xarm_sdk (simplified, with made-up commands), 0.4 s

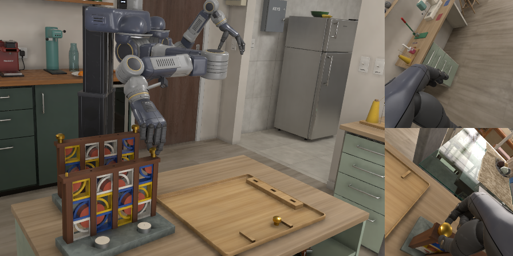R 228 -549 233, 1 0 -100, 70 -71 0, 10, tips 15 30 124, 15 65 125, 7 43 68, -10 40 61, -21 39 55. L 430 383 444, 0 0 -100, -100 0 0, 96, tips 15 12 123, 21 -106 124, 4 -106 125, -13 -107 122, -28 -104 102. Base. Camera 402 -1561 604, -6 96 -28, 99 9 7
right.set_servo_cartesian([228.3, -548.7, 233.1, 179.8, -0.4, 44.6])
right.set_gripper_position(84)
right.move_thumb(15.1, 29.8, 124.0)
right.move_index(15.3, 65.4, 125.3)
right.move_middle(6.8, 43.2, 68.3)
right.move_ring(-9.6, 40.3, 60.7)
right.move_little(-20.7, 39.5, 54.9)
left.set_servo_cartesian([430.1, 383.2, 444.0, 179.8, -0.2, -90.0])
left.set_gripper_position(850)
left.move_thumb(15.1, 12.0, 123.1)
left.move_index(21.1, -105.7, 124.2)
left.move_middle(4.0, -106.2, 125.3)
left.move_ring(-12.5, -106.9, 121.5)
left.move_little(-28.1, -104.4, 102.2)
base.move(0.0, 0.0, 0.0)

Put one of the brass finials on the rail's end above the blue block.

right.set_servo_cartesian([228.4, -548.2, 231.9, 179.9, -0.3, 44.7])
right.set_gripper_position(144)
right.move_thumb(11.0, 25.7, 124.1)
right.move_index(19.2, 70.2, 125.5)
right.move_middle(6.9, 43.1, 73.1)
right.move_ring(-9.6, 40.2, 64.5)
right.move_little(-21.1, 39.5, 58.7)
left.set_servo_cartesian([429.9, 383.1, 444.1, 179.8, -0.2, -90.0])
left.move_thumb(15.0, 12.0, 123.1)
